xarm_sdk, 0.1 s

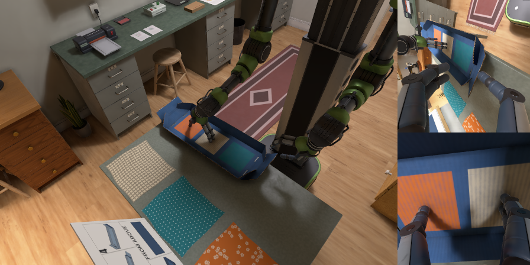R 504 -264 16, 0 0 -100, -8 100 0, 126, tips 0 -75 146, 12 74 147, -12 74 147. L 420 122 143, 20 -72 -66, -17 64 -75, 52, tips 0 35 145, 12 -34 147, -12 -34 147. Base. Camera 1009 341 950, -40 -50 -77, -72 69 -7
right.set_servo_cartesian([504.5, -263.5, 16.3, 179.8, 0.2, -175.5])
right.set_gripper_position(850)
right.move_thumb(0.0, -75.0, 145.6)
right.move_index(11.5, 73.9, 146.7)
right.move_middle(-11.5, 74.0, 146.9)
left.set_servo_cartesian([419.6, 121.5, 143.3, -131.5, 0.1, -164.9])
left.set_gripper_position(352)
left.move_thumb(0.0, 35.1, 145.3)
left.move_index(11.5, -34.3, 146.6)
left.move_middle(-11.5, -34.3, 146.9)
base.move(0.0, 0.0, 0.0)

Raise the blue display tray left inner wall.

right.set_servo_cartesian([511.5, -261.6, 9.1, 180.3, 0.2, -176.0])
right.set_gripper_position(787)
right.move_thumb(0.0, -67.9, 148.5)
right.move_index(11.5, 67.8, 148.6)
right.move_middle(-11.5, 72.6, 147.9)
left.set_servo_cartesian([420.1, 121.3, 143.0, -131.6, 0.1, -164.9])
left.set_gripper_position(357)
left.move_thumb(0.0, 34.5, 145.4)
left.move_index(11.5, -34.6, 146.6)
left.move_middle(-11.5, -34.7, 146.9)
base.move(-0.2, 0.1, 0.0)
